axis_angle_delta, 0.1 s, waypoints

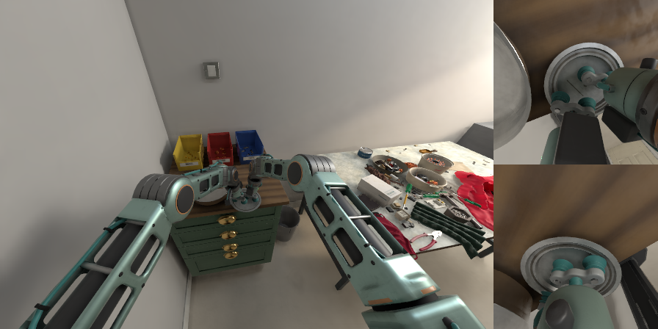R 684 -124 898, -8 21 -98, -56 -82 -13, 0. L 666 -72 919, 8 -24 -97, -55 -82 16, 40. Camera 136 -15 1544, 78 -14 -61, -17 -99 0

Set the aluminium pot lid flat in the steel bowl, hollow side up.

right position: 0.0 0.0 0.0; rotation: 0.92 -0.31 0.23 0.6
left position: 0.3 -1.1 -2.3; rotation: -0.09 -0.98 0.20 0.2
